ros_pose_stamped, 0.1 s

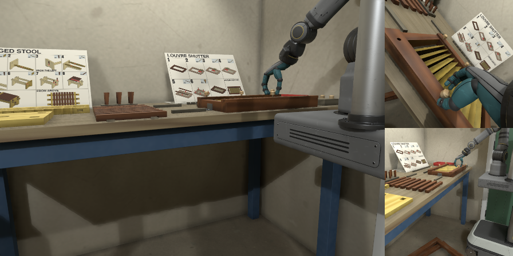R 414 27 864, -2 2 -100, 96 27 -1, 32, tips 12 17 104, 18 61 105, 4 61 105. Base. Camera -389 582 893, 94 -29 -17, -30 -95 -2
pose: {position: {x: 0.4140, y: 0.0273, z: 0.8638}, orientation: {x: -0.606, y: -0.795, z: -0.004, w: 0.013}}
gripper: {position: 0.0316}
thumb: {thumb_x: 0.0124, thumb_y: 0.0169, thumb_z: 0.1044}
index: {index_x: 0.0181, index_y: 0.0612, index_z: 0.1055}
middle: {middle_x: 0.0039, middle_y: 0.0611, middle_z: 0.1051}
base: {forward: 0.0000, left: 0.0000, turn_left: 0.000}

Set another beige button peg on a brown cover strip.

pose: {position: {x: 0.4147, y: 0.0260, z: 0.8806}, orientation: {x: -0.606, y: -0.795, z: -0.004, w: 0.013}}
gripper: {position: 0.0315}
thumb: {thumb_x: 0.0126, thumb_y: 0.0168, thumb_z: 0.1045}
index: {index_x: 0.0181, index_y: 0.0613, index_z: 0.1055}
middle: {middle_x: 0.0039, middle_y: 0.0608, middle_z: 0.1051}
base: {forward: -0.0001, left: 0.0000, turn_left: 0.001}
